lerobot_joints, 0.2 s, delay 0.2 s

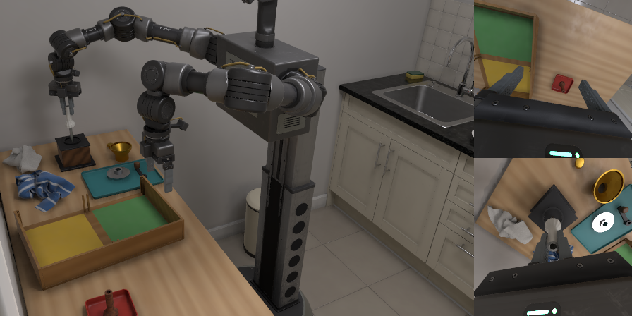R joints 108 41 -134 57 -70 28 48, 599 -535 229, 0 0 -100, -84 54 0, 17. L joints 114 29 -105 98 -84 20 157, 538 233 326, 0 0 -100, 0 100 0, 110. Torso joints 886. Base. Camera 957 1265 1010, -48 -73 -49, -85 52 5
{"right_j1.pos": 107.8, "right_j2.pos": 41.2, "right_j3.pos": -134.2, "right_j4.pos": 56.6, "right_j5.pos": -69.5, "right_j6.pos": 28.3, "right_j7.pos": 48.0, "right_grip.pos": 16, "left_j1.pos": 113.5, "left_j2.pos": 29.5, "left_j3.pos": -105.3, "left_j4.pos": 98.0, "left_j5.pos": -83.9, "left_j6.pos": 19.7, "left_j7.pos": 156.9, "left_grip.pos": 100, "t1.pos": 885.6, "forward.pos": 0.0, "left.pos": 0.0, "turn_left.pos": 0.0}

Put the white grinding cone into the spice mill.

{"right_j1.pos": 98.7, "right_j2.pos": 42.0, "right_j3.pos": -126.9, "right_j4.pos": 53.5, "right_j5.pos": -67.9, "right_j6.pos": 23.2, "right_j7.pos": 46.7, "right_grip.pos": 0, "left_j1.pos": 113.2, "left_j2.pos": 29.6, "left_j3.pos": -105.4, "left_j4.pos": 98.1, "left_j5.pos": -83.6, "left_j6.pos": 19.4, "left_j7.pos": 157.0, "left_grip.pos": 100, "t1.pos": 888.5, "forward.pos": 0.0, "left.pos": 0.0, "turn_left.pos": 0.0}
